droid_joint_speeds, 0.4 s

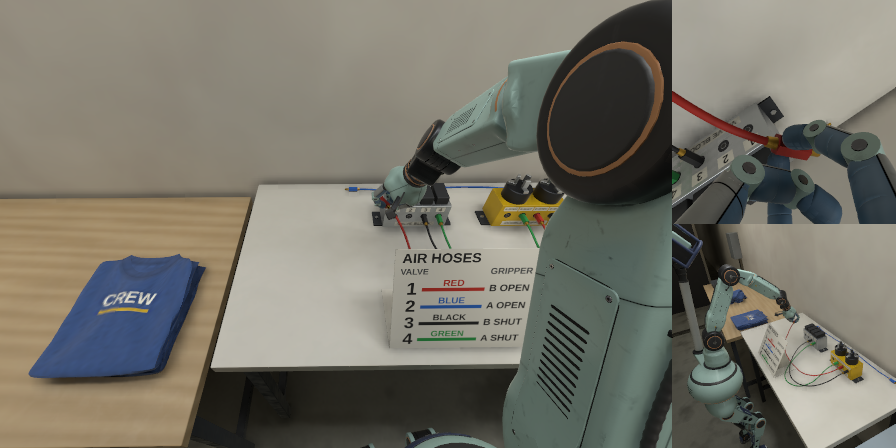R joints 11 16 109 31 28 -55, 537 -51 167, 42 14 -90, 85 30 44, 19, tips 0 28 101, 12 1 142, -12 2 142. Torso joints 281. Base. Camera 49 193 670, 66 -15 -74, -22 -98 0

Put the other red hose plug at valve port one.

[-0.01, 0.12, 0.02, -0.62, -0.15, 1.14, 0.97, 0.000, 0.000, 0.000, 0.000, 0.000, 0.000, 0.000, 0.000, 0.000, 0.000, 0.000, 0.000, 0.000]
